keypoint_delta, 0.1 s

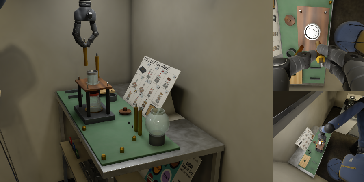R -255 251 1559, -3 100 -2, -92 -3 -40, 1, tips 0 -14 176, 15 6 177, -15 15 178. Base. Camera 643, 0 31 95, 100 -1 0

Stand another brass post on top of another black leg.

R470505521494501500503501504t500511496i500498499m500486494
